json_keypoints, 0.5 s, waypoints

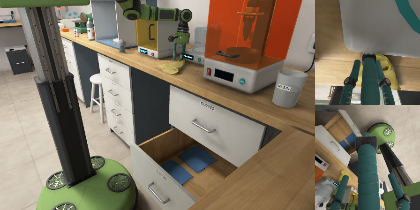R 410 52 1271, 0 0 -100, 0 -100 0, 102. L 67 633 882, 0 -14 -99, 82 57 -8, 37. Camera 900 -177 1196, -70 54 -47, 62 78 -1
{"right": {"points": [410.2, 51.6, 1391.3, 410.1, 112.6, 1271.3, 410.3, -9.3, 1271.2]}, "left": {"points": [67.3, 650.6, 1000.9, 90.5, 649.5, 879.8, 44.2, 617.2, 884.5]}}

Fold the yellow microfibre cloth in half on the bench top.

{"right": {"points": [410.1, 51.4, 1391.4, 410.0, 112.4, 1271.4, 410.2, -9.6, 1271.3]}, "left": {"points": [71.6, 626.2, 1044.4, 98.7, 632.2, 922.9, 42.9, 595.3, 927.1]}}
